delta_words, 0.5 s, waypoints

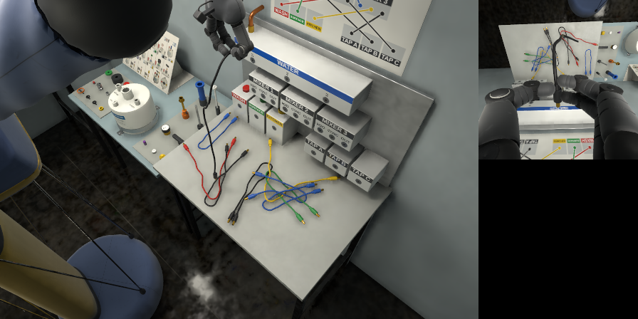R -53 548 758, 4 100 4, -65 0 76, 6, tips 0 -17 158, 15 7 161, -15 15 161. Base. Camera 1961, -5 80 60, 100 6 0

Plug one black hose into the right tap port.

R right 112 down 11 near 129 tipaway 0 close 6t500509495i500492495m500492496 B500500500
